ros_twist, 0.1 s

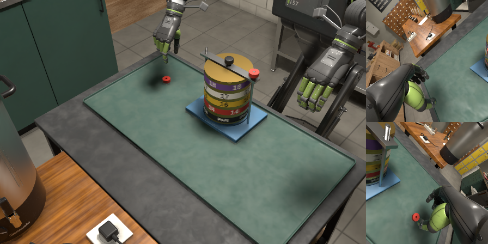R 528 -247 134, 0 0 -100, 96 28 0, 32, tips 15 14 124, 15 79 125, 6 44 74, -10 40 66, -22 39 59. L 521 298 263, 0 0 -100, -100 6 0, 53, tips 15 -13 124, 21 -81 125, 4 -80 125, -13 -80 122, -27 -83 110. Camera 1241 614 899, -47 -54 -70, -73 68 -3

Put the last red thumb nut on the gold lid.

right_twist: {linear: {x: 0.019, y: -0.077, z: -0.170}, angular: {x: 0.00, y: 0.00, z: 0.00}}
right_gripper: {position: 0.032}
right_thumb: {thumb_x: 0.000, thumb_y: 0.000, thumb_z: 0.000}
right_index: {index_x: 0.000, index_y: 0.000, index_z: 0.000}
right_middle: {middle_x: 0.000, middle_y: 0.000, middle_z: 0.000}
right_ring: {ring_x: 0.000, ring_y: 0.000, ring_z: 0.000}
right_little: {little_x: 0.000, little_y: 0.000, little_z: 0.000}
left_twist: {linear: {x: -0.001, y: -0.005, z: 0.002}, angular: {x: 0.00, y: 0.00, z: 0.00}}
left_gripper: {position: 0.053}
left_thumb: {thumb_x: 0.000, thumb_y: 0.000, thumb_z: 0.000}
left_index: {index_x: 0.000, index_y: 0.000, index_z: 0.000}
left_middle: {middle_x: 0.000, middle_y: 0.000, middle_z: 0.000}
left_ring: {ring_x: 0.000, ring_y: 0.000, ring_z: 0.000}
left_little: {little_x: 0.000, little_y: 0.000, little_z: 0.000}
